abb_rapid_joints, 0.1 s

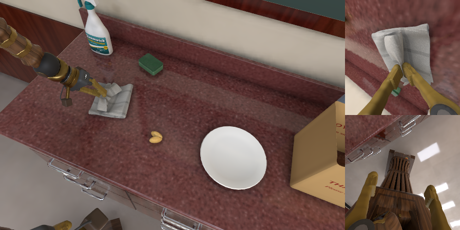R joints 154 2 58 113 -29 -57 71, 299 19 1143, 0 -1 -100, 0 -100 1, 100. L joints 144 46 -30 106 89 -21 -74, 427 524 928, 59 -10 -81, -72 38 -57, 2. Torso joints 443. Camera 443 -20 1574, 25 47 -85, 92 -39 6
T_ROB_R: MoveAbsJ [154.2,2.1,58.1,113.1,-28.6,-57.4,71.3], vmax, fine, tool0;
T_ROB_R: g_MoveTo 100.0;
T_ROB_L: MoveAbsJ [143.6,45.9,-30.2,106.4,89.2,-21.1,-74.2], vmax, fine, tool0;
T_ROB_L: g_MoveTo 1.6;
Set_torso [443.2];

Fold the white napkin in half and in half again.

T_ROB_L: MoveAbsJ [146.4,54.6,-32.8,105.8,90.9,-28.0,-82.5], vmax, fine, tool0;
T_ROB_L: g_MoveTo 0.0;
